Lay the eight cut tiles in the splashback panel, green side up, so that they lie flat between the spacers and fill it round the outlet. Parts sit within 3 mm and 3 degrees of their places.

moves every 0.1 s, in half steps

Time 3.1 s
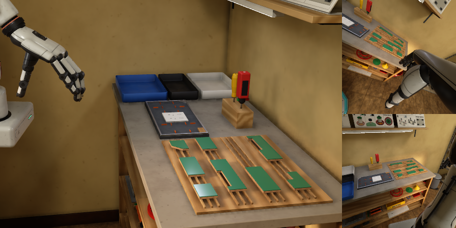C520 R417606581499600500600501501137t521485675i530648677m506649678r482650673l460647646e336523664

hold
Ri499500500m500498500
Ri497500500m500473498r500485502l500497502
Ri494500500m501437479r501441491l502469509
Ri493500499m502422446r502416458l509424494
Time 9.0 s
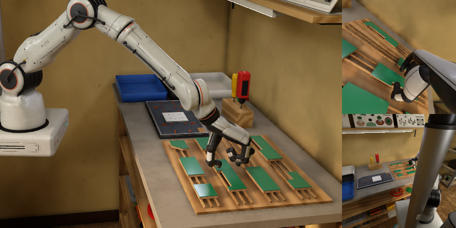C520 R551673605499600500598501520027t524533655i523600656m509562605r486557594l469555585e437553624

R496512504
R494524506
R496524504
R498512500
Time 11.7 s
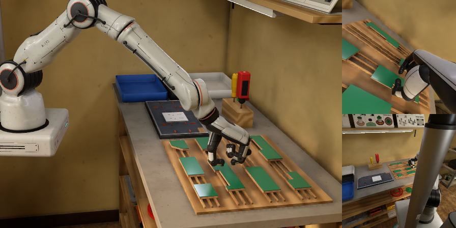C520 R551672609499600500598501520007t525546652i526585653m509563592r486559582l469559574e437552626

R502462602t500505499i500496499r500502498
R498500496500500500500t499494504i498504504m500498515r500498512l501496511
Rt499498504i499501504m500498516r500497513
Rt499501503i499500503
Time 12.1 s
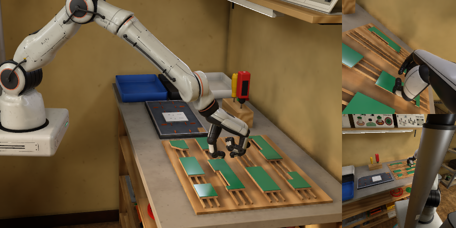C520 R551670613499600500598501520006t524546654i525585656m509561602r486557590l470555582e436551628

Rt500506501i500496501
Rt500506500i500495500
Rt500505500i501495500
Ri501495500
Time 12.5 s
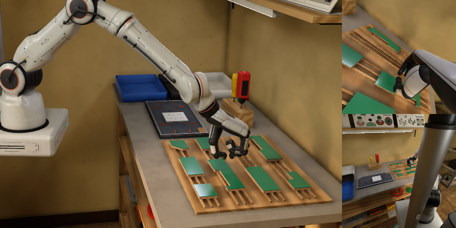C520 R551670613499600500598501520000t524553655i526581657m509562605r486557594l470555585e436551628

R498496500t500496500i499504500
R498484496t500489500i498511500
R496476488t500484501i498515499
R489494468500498500500t499484500i498515499
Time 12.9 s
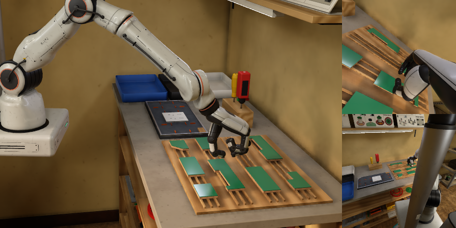C520 R551667612499600500598501520010t524544655i525589657m509562606r486557594l470555585e435550627

R485520454i499511500
R489530464502498500500
R494524484
R496514496
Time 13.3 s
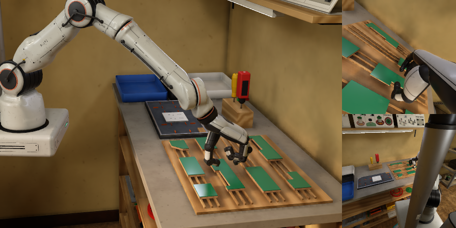C520 R549672605499600501598501522026t523534655i524600657m509562606r486557594l470555585e436552623

R498504500
hold
hold
R500512502498500500500
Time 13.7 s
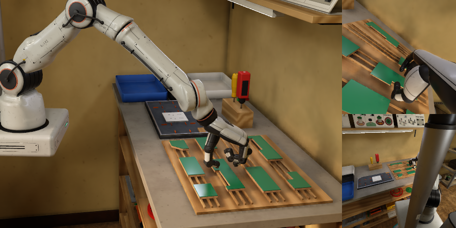C520 R549673605499600500598501522026t523534655i524600657m509562606r486557594l470555585e436553623

R500524502
R500524502
R500512500
R498502500
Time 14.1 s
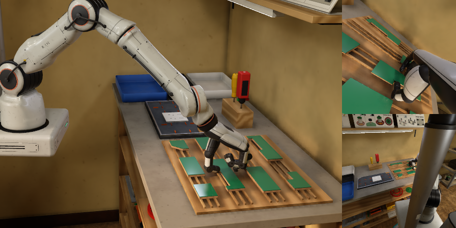C520 R549678605499600500598501522026t523534655i524600657m509562606r486557594l470555585e438555623

hold
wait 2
Rt501508500i500495500
hold
Ri501495500
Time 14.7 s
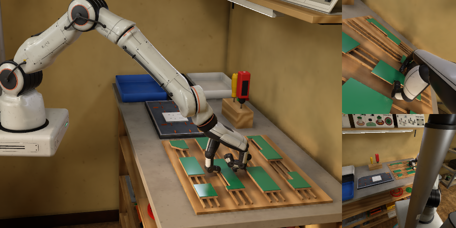C520 R549678605499600500598501522019t524539655i524596657m509562606r486557594l470555585e438555623

Rt500502500i501495500
Rt500498499i501497499
Rt500503498i501494497m500500496r500501497l501501497
Rt500507496i501491495m500499495r500500496l501501496
Ri501493497r500500496
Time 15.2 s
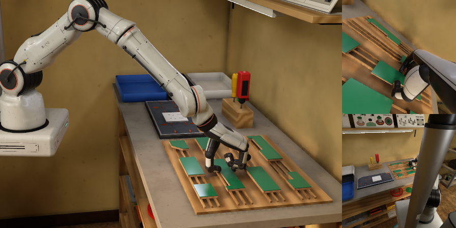C520 R549678605499600500598501522018t524539654i525594656m509562602r486558591l470556582e438555623

Rt501510497i501490497m500500495r500500496l501501496
Rt501511497m500500495r500500496
Rr500501496l501501497
Rm500500496r500501496l500501497
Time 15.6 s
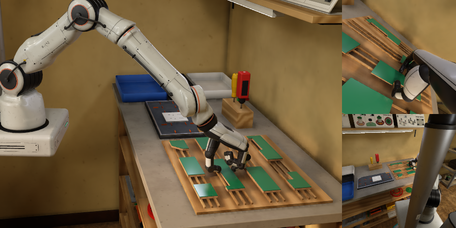C520 R549678605499600500598501522018t524539655i524594657m509561597r486557586l470557578e438555623

R498500500i502490496m500500496r500501496l500501497
hold
Rm500501496r500501496l500501497
R498490502
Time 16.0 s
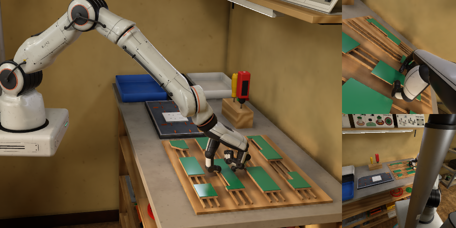C520 R549678605499600500598501522018t524539655i525594657m509562592r486558582l470558575e438555623

R498474502
R500458520m500502498r499502498l500501499
R505454552
R506460586
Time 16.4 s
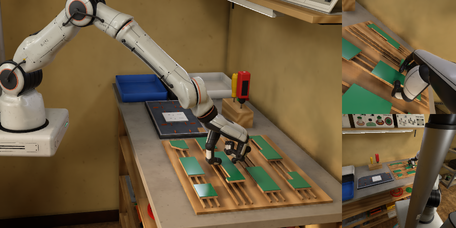C520 R550671610499600500598501521019t524539655i525594657m509564589r486560580l469559572e436551626

R504468614
R498474630
R494480634500502500500
R494486636
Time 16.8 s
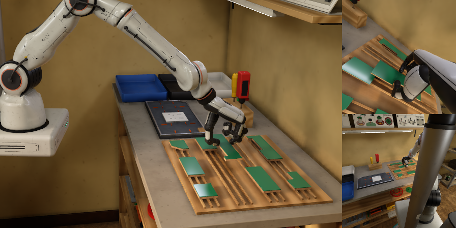C520 R550666637499600500598501521019t524539655i525594657m509564589r486560579l469560572e432545638

R492492634
R490494634
R486492628
R480494630502500500500
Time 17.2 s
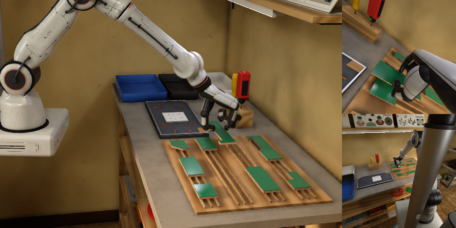C520 R548665667499600500598501520019t524539655i525594657m509564589r486560579l469560572e430543650

R478496628502502500500
R474496630
R470496629
R464498629t502511495i501490496
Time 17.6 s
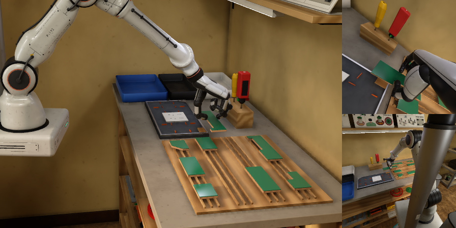C520 R542664695499600500598501520019t524539655i525594657m509564589r486560579l469560572e428542661

R460502627502502500500
R456506627
R456508627
R454510627
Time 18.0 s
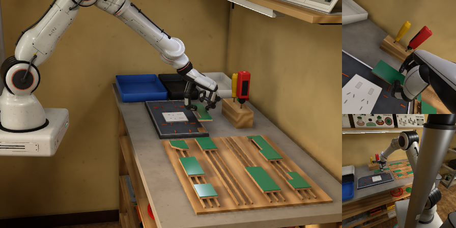C520 R533666724499600500598501519019t525539655i524594657m509564589r486560579l469560572e425543673

R454512615502502500500
R454516599
R459518579
R471522551
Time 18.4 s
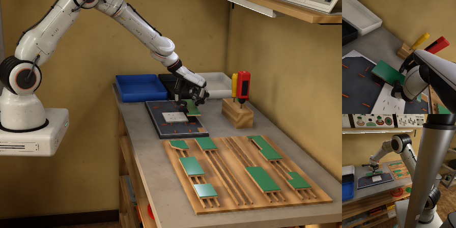C520 R524670746499600500598501518019t525539655i524594657m509564589r486560579l469560572e423547683

R484524520
R494520502
hold
hold
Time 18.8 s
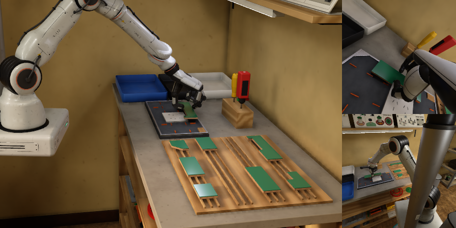C520 R522675749499600501598501518019t525539655i524594657m509564589r486560579l469560572e424549686

hold
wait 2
R500496496
hold
hold
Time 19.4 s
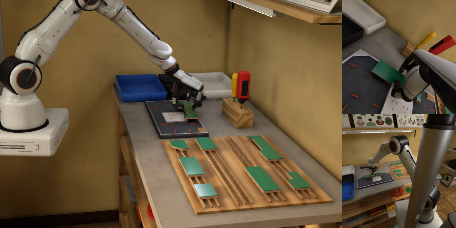C520 R522674749499600501598501518019t525539655i524594657m509564589r486560579l469560572e424549685

hold
R498504496502496498500
R498510494506490496500
R498508494
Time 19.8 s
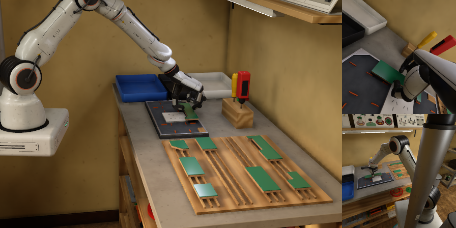C520 R523676748500600503598499521019t525539655i524594657m509564589r486560579l469560572e425549685

R498502496
hold
R498500498
R498500498t500511496r500501500
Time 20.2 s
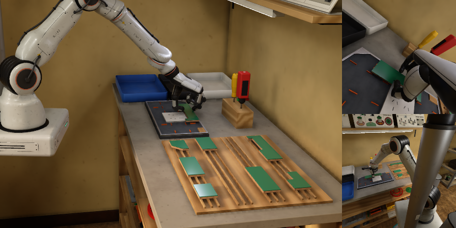C520 R523677748501600504597499522019t525539655i524594657m509564589r486560579l469560572e425549684

R498502498
hold
hold
hold
Rt500505498i501495498
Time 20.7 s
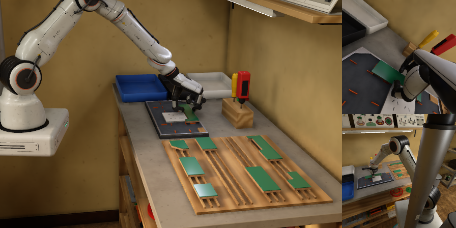C520 R523677748501600503597499522019t525539655i524594657m509564589r486561580l469560572e425549685

Rt501500500i500499500
Rt500499500i500501500
Rt500498500i500502500
Rt499496500i500505500m500499503r500499502l500499502
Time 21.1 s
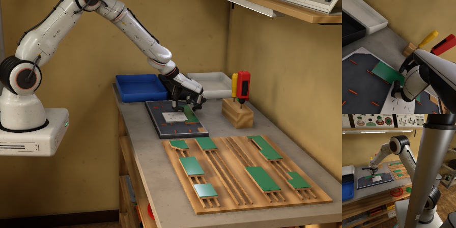C520 R523677748501600504597499522021t525538655i524595657m509564589r486561580l469560572e425549685

Rt498496500i499505500m500498509r500496505l501497504
Rm500497511r500497509l501497508
Rm500498511r500499505l501499505
Rm500500507r500500503l500499503
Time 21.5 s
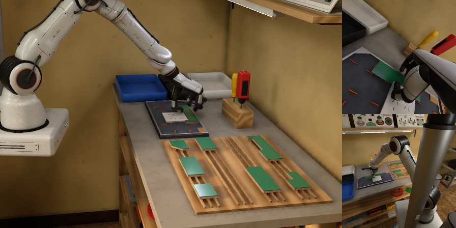C520 R523677748501600503597499522025t524534655i523599657m509561601r486558587l469557579e425549685

Rm500501505r500500503l500500502
R496490498
R496474498r500500503l501500502
R502454484r500500503l501500502
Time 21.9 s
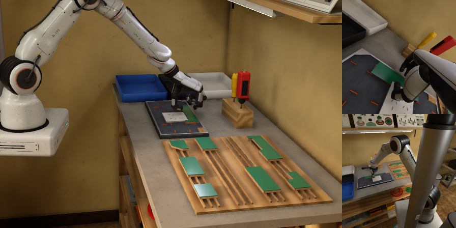C520 R522674748501600504597499522025t523534655i523599657m509562605r486558591l469556582e424548684

R507440460r500500503l501500502
R517438432l500500502
R532446407r500500502l500499502
R546460387498500502500
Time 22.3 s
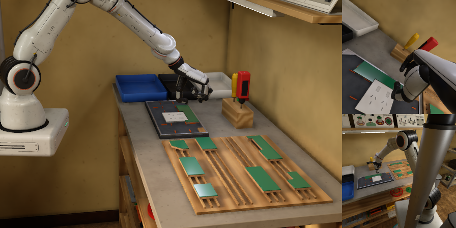C520 R528662732501600503597498522025t523534655i523599657m509562605r486557594l469556584e421541675

R554472383
R562478385498502502500
R568482385
R574488383
